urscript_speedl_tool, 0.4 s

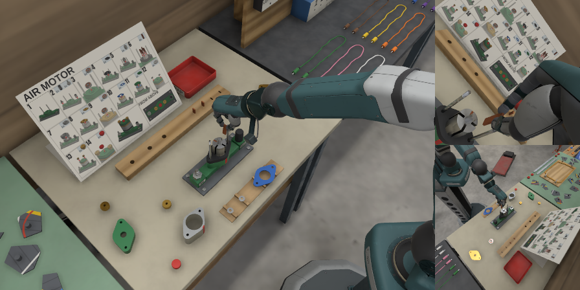R 21 776 614, -4 99 15, -81 -13 57, 1, tips 15 35 124, 16 56 126, 6 45 65. Base. Camera 964, 0 82 58, 100 0 0

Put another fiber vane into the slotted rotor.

speedl(in_tool([0.022, -0.018, 0.026, -0.01, -0.01, -0.03]), a=5)
rq_move(254)
set_thumb([0.004, -0.001, 0.001])
set_index([0.000, 0.000, 0.000])
set_middle([0.000, 0.000, 0.000])
set_base([0.000, 0.000, 0.000])
